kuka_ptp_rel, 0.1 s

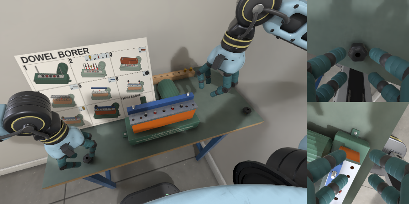R joints 123 78 -100 126 -69 103 27, 354 -287 994, -1 5 -100, -93 -38 -1, 27, tips 19 -22 131, 19 22 131, -19 22 131, -19 -22 131. L joints 103 59 -106 137 -83 81 10, 311 160 858, -9 -4 -100, 41 -91 0, 27, tips 19 22 131, 19 -22 131, -19 -22 131, -19 22 131. Torso joints 601. Base. Head -17 52. Camera 124 -22 1294, 59 -18 -79, -29 -96 0

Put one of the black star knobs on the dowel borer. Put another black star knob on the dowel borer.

R: PTP_REL {A1 -0.45, A2 3.30, A3 0.82, A4 -2.39, A5 -1.39, A6 2.53, A7 -8.52}
R: GRIP(27.0)
L: GRIP(27.7)
